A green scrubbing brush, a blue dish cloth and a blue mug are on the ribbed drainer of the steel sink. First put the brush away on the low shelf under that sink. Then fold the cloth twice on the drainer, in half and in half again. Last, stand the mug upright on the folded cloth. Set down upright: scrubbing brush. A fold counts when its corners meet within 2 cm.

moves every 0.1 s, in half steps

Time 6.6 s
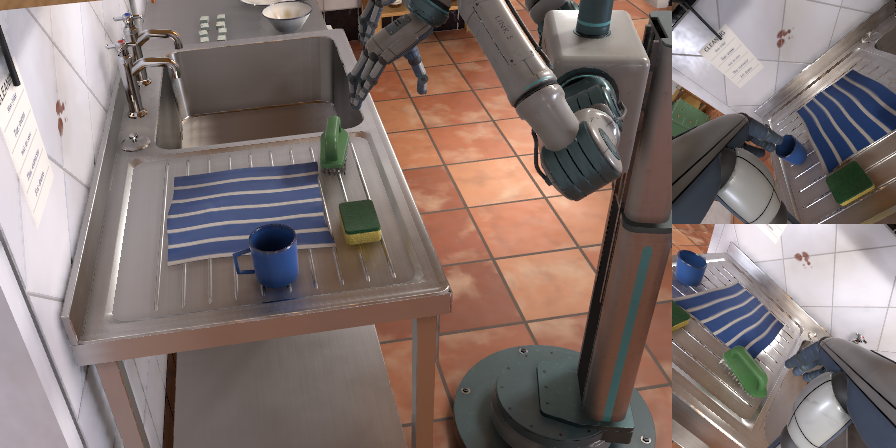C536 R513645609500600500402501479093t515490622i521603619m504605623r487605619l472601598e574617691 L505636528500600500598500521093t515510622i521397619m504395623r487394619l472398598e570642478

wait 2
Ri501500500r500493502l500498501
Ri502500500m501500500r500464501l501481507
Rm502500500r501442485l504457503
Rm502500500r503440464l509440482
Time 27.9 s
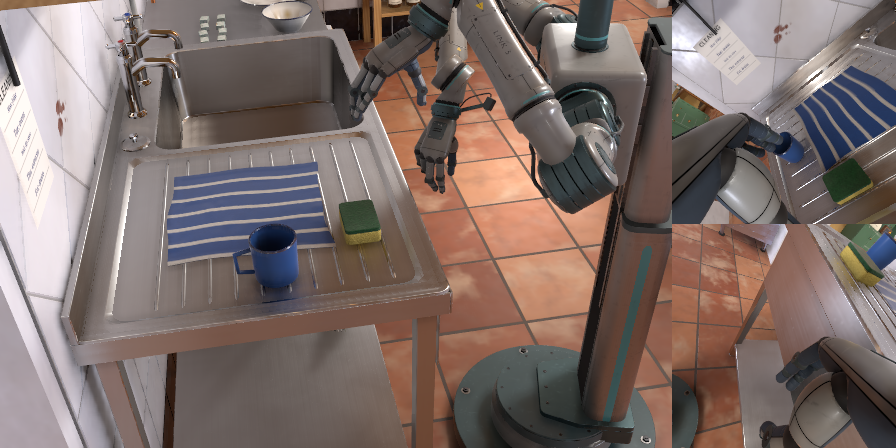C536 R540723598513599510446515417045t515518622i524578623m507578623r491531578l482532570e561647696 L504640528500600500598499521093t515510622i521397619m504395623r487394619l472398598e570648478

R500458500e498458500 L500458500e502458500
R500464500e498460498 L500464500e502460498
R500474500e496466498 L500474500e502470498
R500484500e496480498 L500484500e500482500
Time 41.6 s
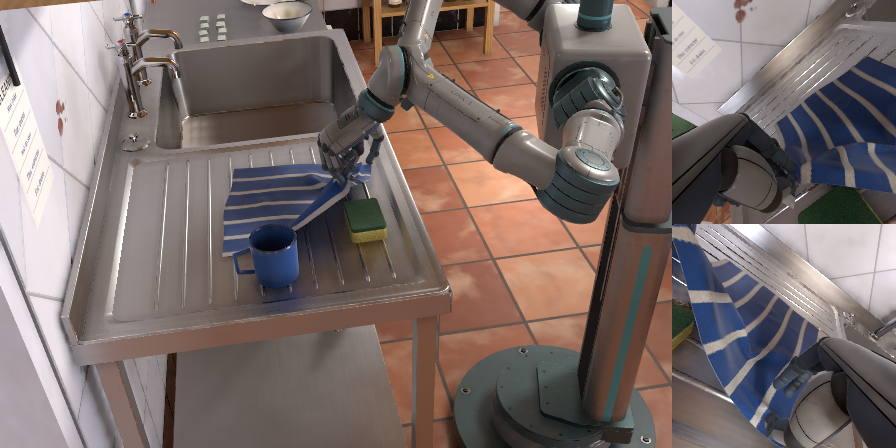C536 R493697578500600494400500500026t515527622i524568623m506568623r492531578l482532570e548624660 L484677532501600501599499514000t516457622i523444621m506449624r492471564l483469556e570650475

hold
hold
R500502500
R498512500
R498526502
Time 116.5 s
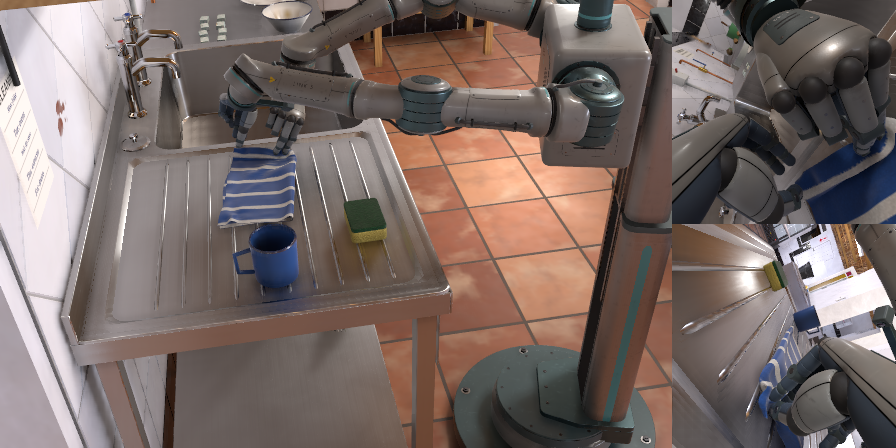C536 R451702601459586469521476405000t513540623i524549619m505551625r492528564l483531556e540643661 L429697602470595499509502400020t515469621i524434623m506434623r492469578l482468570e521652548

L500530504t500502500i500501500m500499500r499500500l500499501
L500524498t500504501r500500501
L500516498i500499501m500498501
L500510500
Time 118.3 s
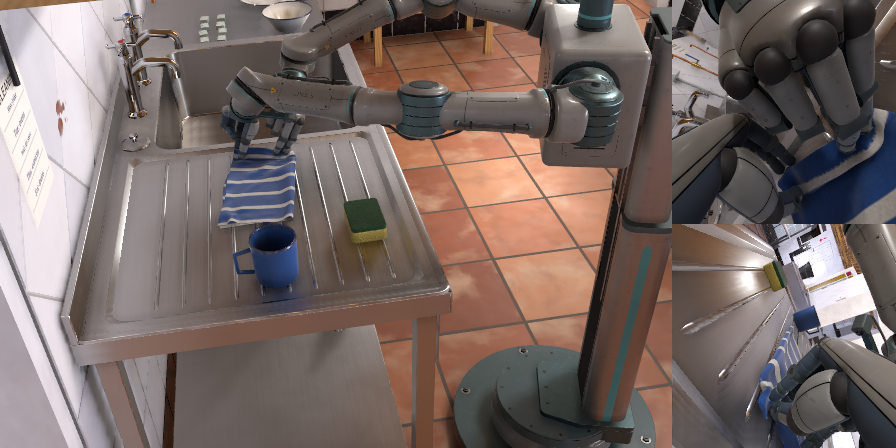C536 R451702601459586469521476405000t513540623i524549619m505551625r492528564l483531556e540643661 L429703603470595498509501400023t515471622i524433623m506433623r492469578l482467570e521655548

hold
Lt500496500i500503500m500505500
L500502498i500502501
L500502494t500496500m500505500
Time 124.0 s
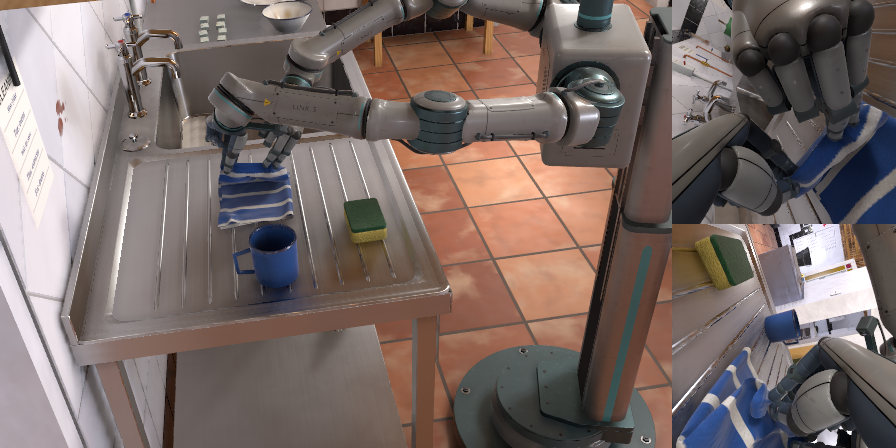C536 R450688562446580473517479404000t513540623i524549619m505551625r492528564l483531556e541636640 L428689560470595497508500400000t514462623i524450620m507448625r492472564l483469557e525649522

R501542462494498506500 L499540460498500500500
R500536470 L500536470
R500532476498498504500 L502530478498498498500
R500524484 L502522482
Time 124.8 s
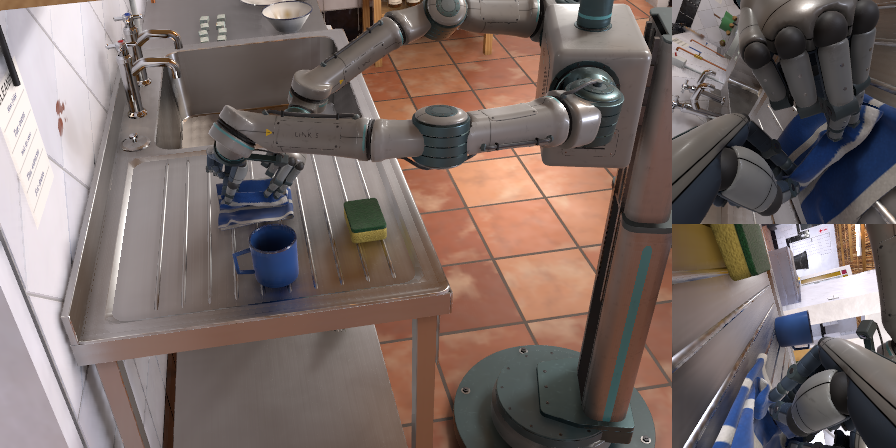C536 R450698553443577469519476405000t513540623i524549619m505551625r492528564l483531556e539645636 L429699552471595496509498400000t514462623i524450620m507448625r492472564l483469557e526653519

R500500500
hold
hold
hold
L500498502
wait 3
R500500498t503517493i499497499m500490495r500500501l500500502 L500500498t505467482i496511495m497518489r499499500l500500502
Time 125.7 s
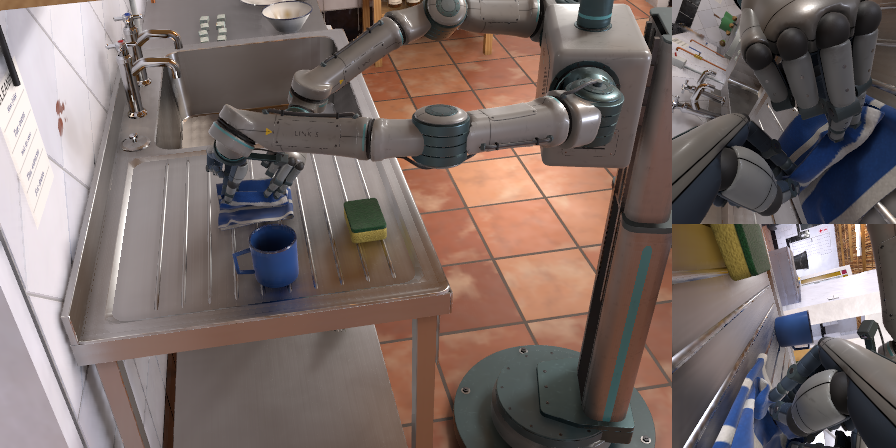C536 R450698553443577469519476405000t513540623i524549619m505551625r492528564l483531556e539645636 L429698552471596496509498400000t514462623i524450620m507448625r492472564l483469557e526653519

R500500496t502504497i500506502m501503499r500500503l500500506 L502500494t503484492i499499500m499502496r500500503
R500500494t502489499i501514503m501514499r499501508l500501511 L502498494t501505498i501486503m500487500r499498509l500501509
R500498494t501483500i500515503m501517499l500501508 L500498494t501514499i501485502m499484499l500499512
R502498496t500484500i499511501m501515499 L500498494t500518500i500482502m499484498
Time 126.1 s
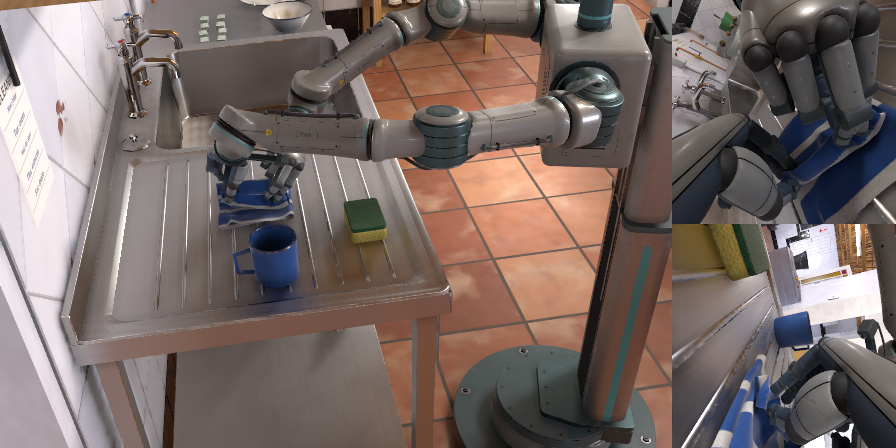C536 R450698552443577469519476405014t515533622i524561623m506563624r492529572l482531564e539645635 L429698551471596496509498400011t515465621i524439622m507438624r492470573l483470564e526653518

R502500496t500492499i499509500r500501503l500501502 L500500496t500512501i499490501m500491499r500499503
R500500496t500498499i500506500r500501503l500501502 L500500494t500503500m500497499r500499503
R500498494r500501503l500501502 L500500494l500499502
R500498494r500501503l500501502 L500498494t500499500i500501500m500501500l500499502
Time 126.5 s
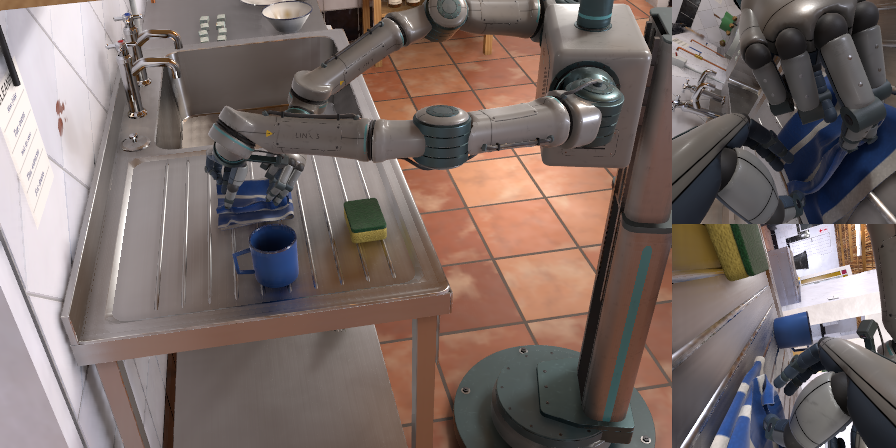C536 R451698551443577469519476405030t515525622i524570623m507570623r492531575l482532567e539646634 L429698550471596496509498400031t515475622i523429623m506429623r491469577l482468569e526653518

R500500494l500501502 L500498496
R500500496l500500504 L500500496
Rr500500501
L500500498
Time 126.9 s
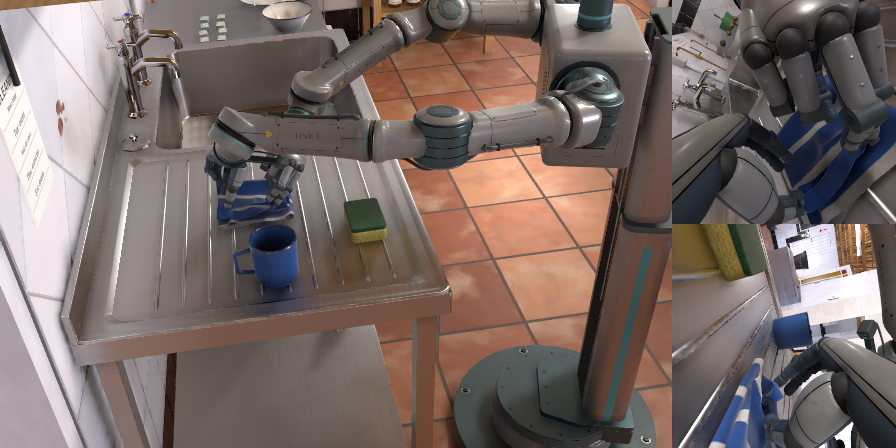C536 R451698550443577469519476405031t515525622i524570623m507571623r492531578l482532570e540646633 L429698549471596496509498400030t515475622i524430623m506430623r491468578l482468570e526653518

hold
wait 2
R500494498 L500494500
R500488498 L500488498
R502478496 L502478496
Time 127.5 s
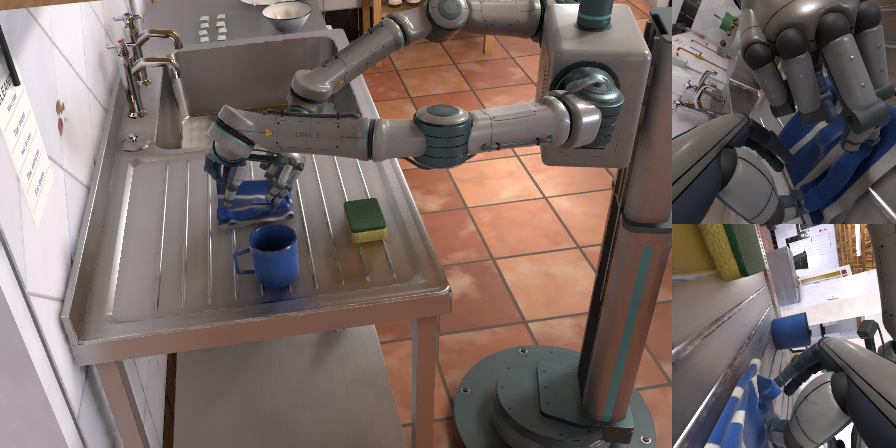C536 R450696550443577469519476405031t515525622i524570623m507571623r492531578l482532571e540645633 L429697549471596496509498400030t515475622i524430623m506430623r491468578l482468570e526652518

R502470496 L502468496
R500464496 L500464496
R500466496 L500466496
R500472496 L500474496
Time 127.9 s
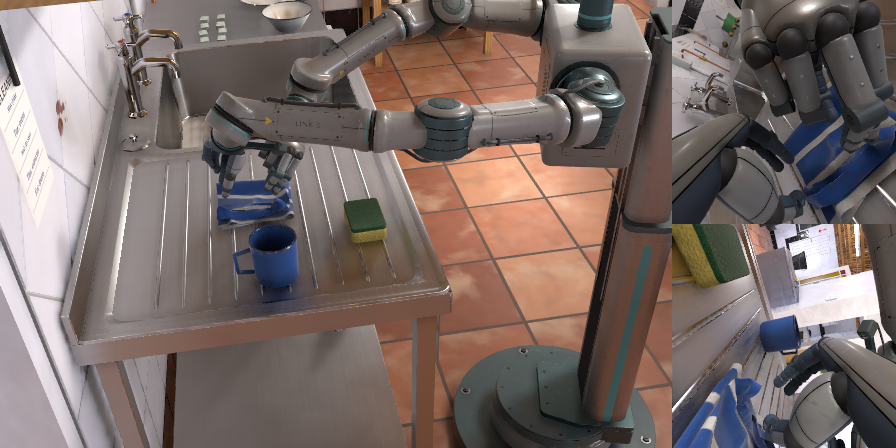C536 R451689549443576469519476405031t515525622i524570623m507571623r492531578l482532571e541642632 L429689548471595496509498400030t515475622i524430623m506430623r491468578l482468570e526649519

R500484498 L500484498
hold
R500498500 L500498500
hold
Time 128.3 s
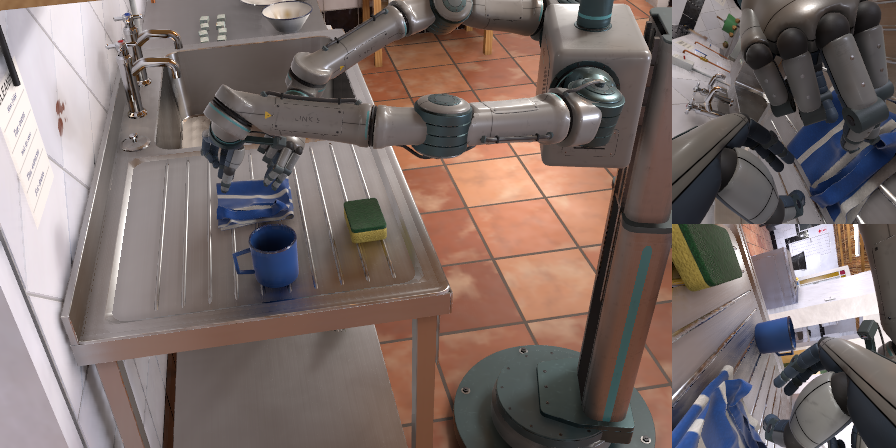C536 R451687549443577469519476405031t515525622i524570623m507571623r492531578l482532571e541641632 L429687547471596496509498400030t515475622i524430623m506430623r491468578l482468570e526648519

hold
hold
Rt500499500i500501500m500501500 Lt500501500i500498500m500498500
R498502506500498502500t500495500i500505500m500505500 L498502500498496500500t500510500i500490500m500490500
R500506512500496502500 L498504498496490498500
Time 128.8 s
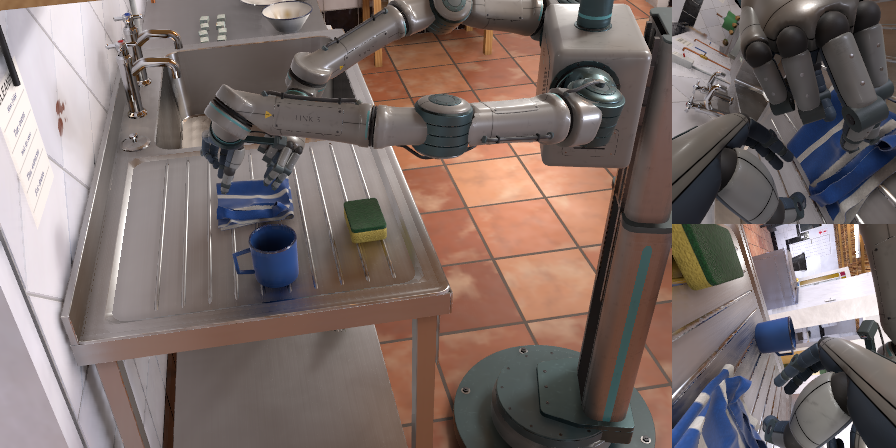C536 R451687549443576469521476405036t515522622i524573623m507573623r492531578l482532571e541641633 L429688547471596494511497401041t515480622i524424623m506424623r491468578l482468570e526648519

R500510522500494504500i500503500 L496508494492480496500
R500512530500492506500 L494510494490472494500
R501514534500490508500 L492512494490468492500
R501516534502490508500e496500526 L492514494490468492500
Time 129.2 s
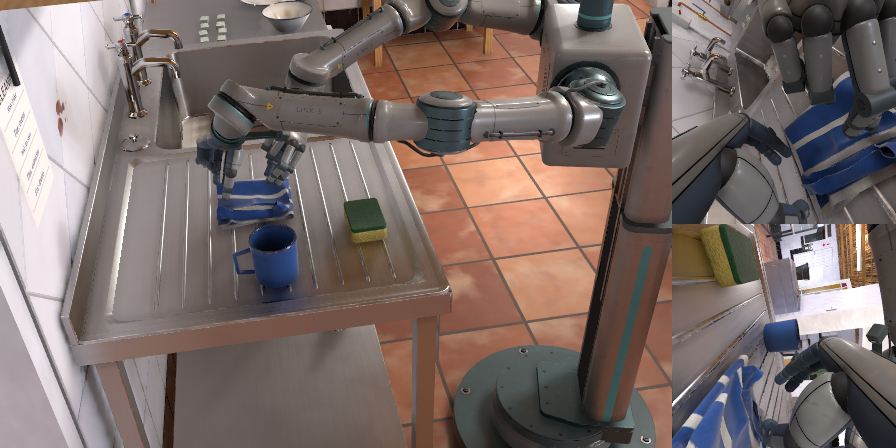C536 R451690556441573465528478407040t515520622i524575623m507575623r492531578l482532571e540641639 L428690545478596482531489406050t515485622i524420623m506420623r491468578l482468570e527646518

R500522526502492506500 L494520494492474494500
R500528518500494504500 L494526496494482496500
R502534508 L496532496
R498534504 L498534498500498498500
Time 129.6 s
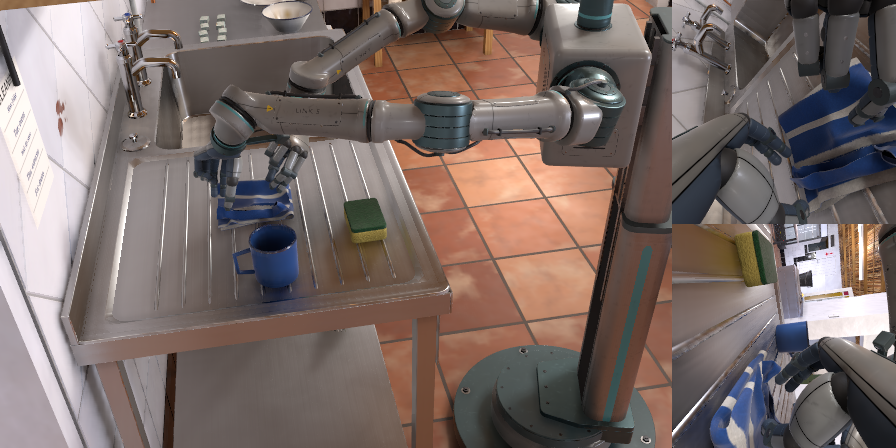C536 R451696559441572463531479408040t515520622i524575623m507575623r492531578l482532571e539644642 L427696544483596476541485410050t515485622i524420623m506420623r491468578l482468570e526646519

R500528500 L500528498
R500516498 L500518500500500500500
R502508500
hold
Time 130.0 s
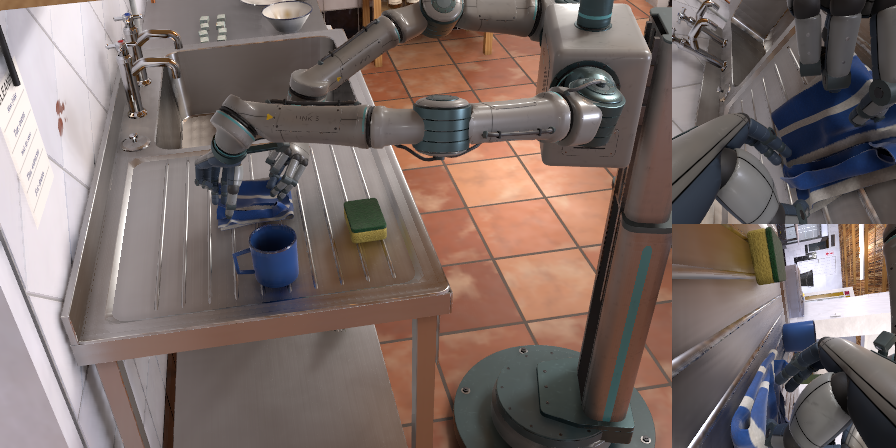C536 R451700559441572463531479407040t515520622i524575623m507575623r492531578l482532571e538646642 L427699544484596476541485410050t515485622i524420623m506420623r491468578l482468570e526648519

hold
L500500500
hold
R498502500 L500502500
hold
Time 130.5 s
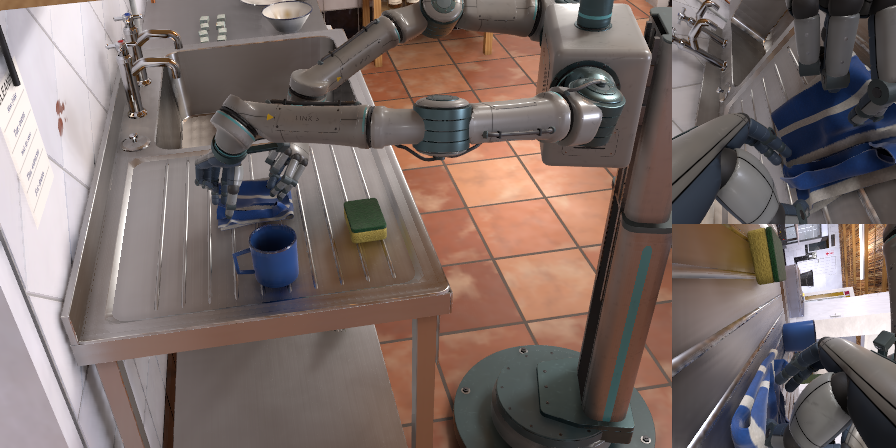C536 R451700559441572463531479407040t515520622i524575623m507575623r492531578l482532571e538646642 L427699544484596477541485410050t515485622i524420623m506420623r491468578l482468570e526648519

R500504500 L500504500
L500504500
R500504500
L502502500
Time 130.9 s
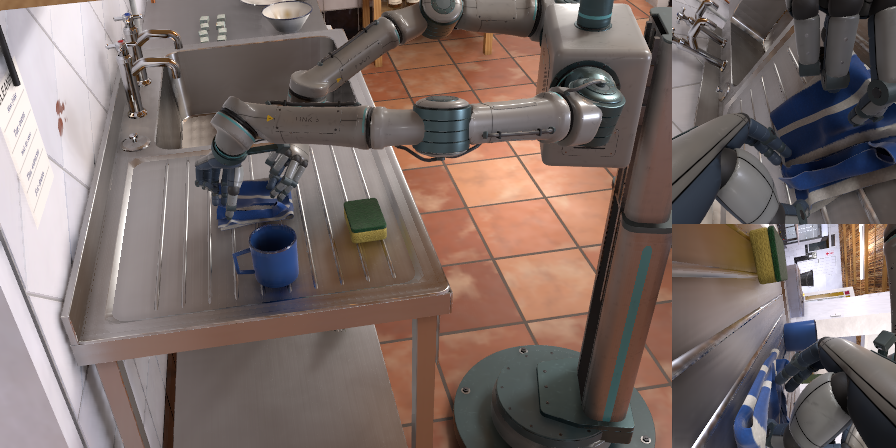C536 R451700559441572463531479407040t515520622i524575623m507575623r492531578l482532571e538647642 L427700544484596477541485410050t515485622i524420623m506420623r491468578l482468570e526648519

R500504500 L500504500
L500504500
R500504500
L500502500
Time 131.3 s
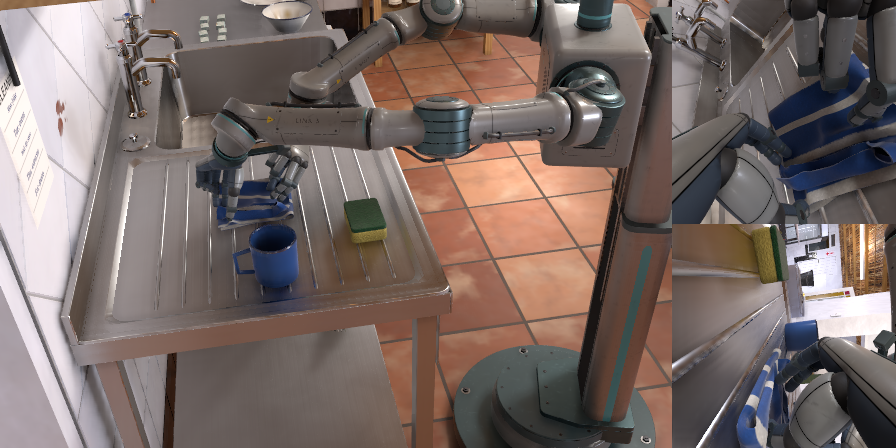C536 R451701559441572463531479407040t515520622i524575623m507575623r492531578l482532571e538647642 L427701544484596476541485410050t515485622i524420623m506420623r491468578l482468570e526648519

R502502500 L500502500
R500502500 L500504500
R500502500
hold
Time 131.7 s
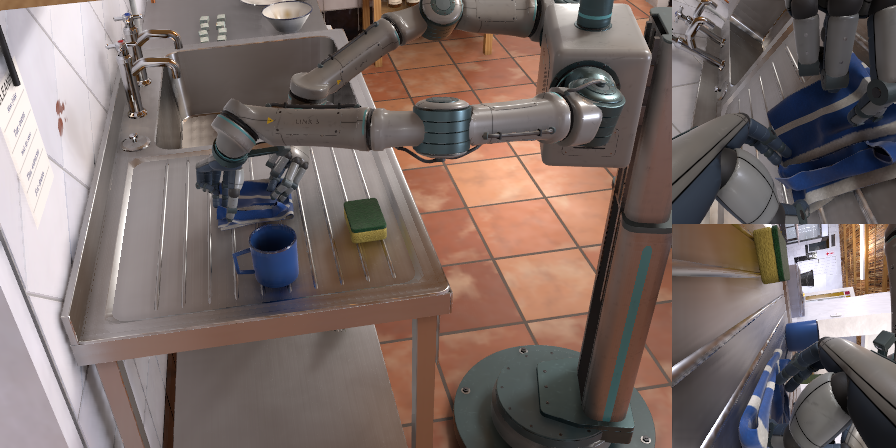C536 R451701559441572463531479407040t515520622i524575623m507575623r492531578l482532571e538647642 L427701544484596476541485410050t515485622i524420623m506420623r491468578l482468570e526648519

hold
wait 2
R500502500
R500504500
R500504500
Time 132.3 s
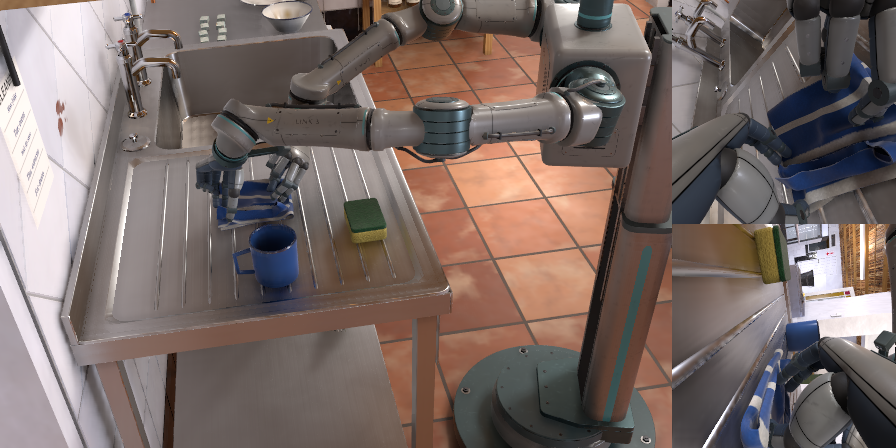C536 R451702559441572463531479407040t514520622i524575623m507575623r492531578l482532571e538647642 L427701544484596476541485410050t515485622i524420623m506420623r491468578l482468570e526648519

R500504500
hold
R500504500t502500501
hold
R498504498
Rt503499500
hold
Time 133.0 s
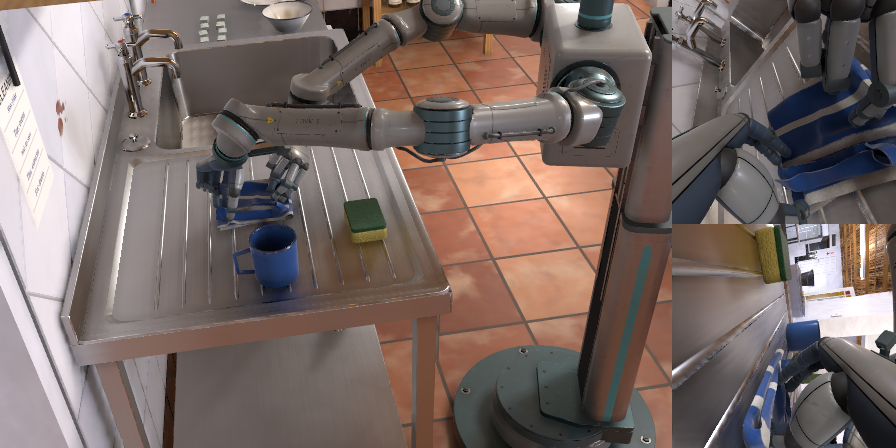C536 R451702559441572464531479407039t513521622i524575623m507575623r492531578l482532571e538648642 L427701544484596476541485410050t515485622i524420623m506420623r491468578l482468570e526648519

R500504500t504498500
hold
Rt505498501
L500500496
L500500488
Rt505498501 L502500480
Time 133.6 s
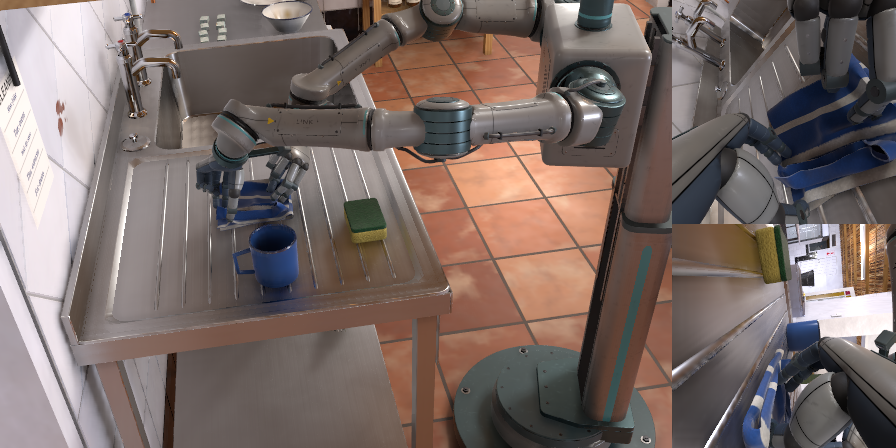C536 R451702559441572464531479407039t514521622i524575623m507575623r492531578l482532571e538648642 L427701543484596476541485410050t515485622i524420623m506420623r491468578l482468570e526648518

R500506500t506498501 L504502476
L504502474
R500504500t506497500 L502500472
L502500474
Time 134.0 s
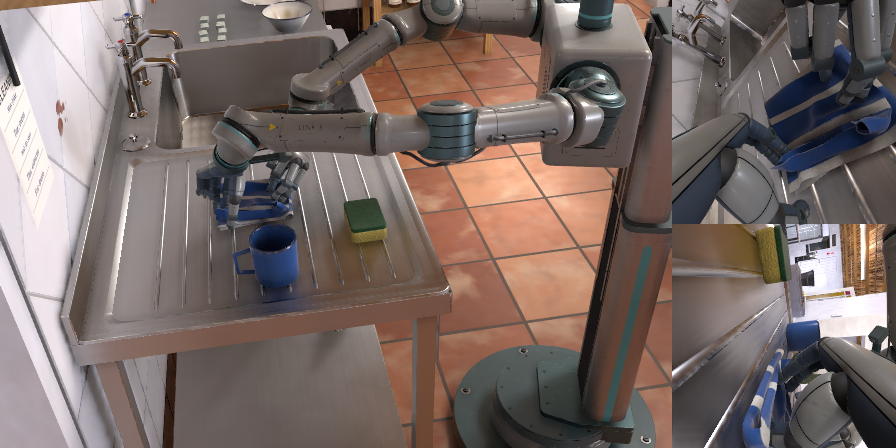C536 R451702559441572464531479407039t514521622i524575623m507575623r492531578l482532571e538648642 L428701538484596476541485410050t515485622i524420623m506420623r491468578l482468570e527649515

Rt506497500 L502500472
L502500474
Rt506497501 L502500476
Rt506497501 L502500480
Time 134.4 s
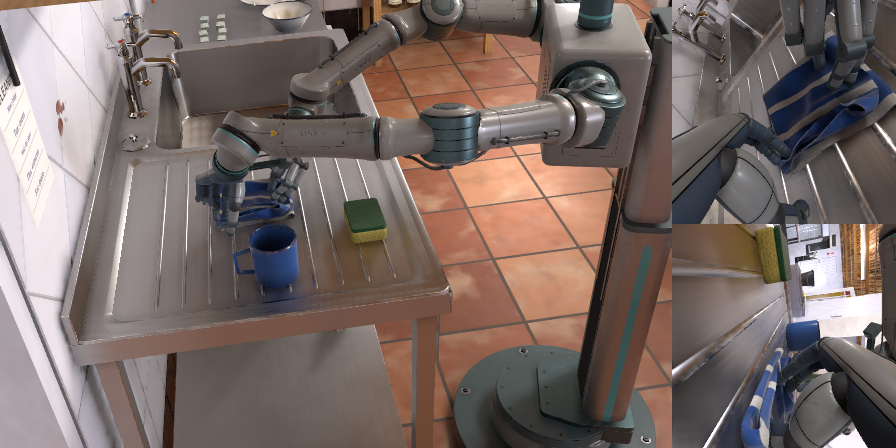C536 R451702559441572464531479407040t515520622i524575623m507575623r492531578l482532571e538648642 L429701532484596477541485410050t515485622i524420623m506420623r491468578l482468570e528649513

L502500484
L500500490
Rt506496501
hold
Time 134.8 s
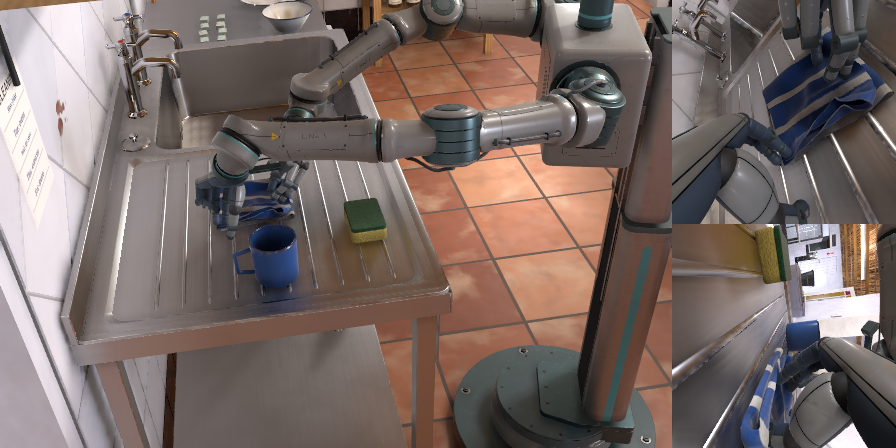C536 R451702559441572464531479407040t515520622i524575623m507575623r492531578l482532571e538648642 L429701529484596477541485410050t515485622i524420623m506420623r491468578l482468570e529649512

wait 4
L498502500
R500504500
hold
Rt506497500
